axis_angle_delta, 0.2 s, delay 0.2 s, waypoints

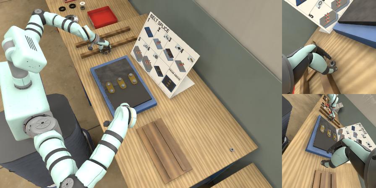R 432 -266 999, 0 0 -100, 41 91 0, 17, tips 13 19 105, 13 60 105, 5 36 62. L 535 289 866, 0 0 -100, -100 9 0, 17, tips 13 -19 104, 13 -60 106, 5 -37 62. Base. Camera 290 -717 1887, 25 50 -83, 90 -44 0

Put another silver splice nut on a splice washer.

right position: 0.1 0.0 0.1; rotation: -0.74 0.34 -0.58 0.4; gripper: 1.7; thumb: 0.0 0.0 0.0; index: 0.0 0.0 0.0; middle: 0.0 0.0 0.0
left position: 0.2 -0.1 -0.4; gripper: 1.7; thumb: 0.0 -0.1 0.0; index: 0.0 0.2 0.0; middle: 0.0 0.1 0.0
base: 0.0 0.0 0.0
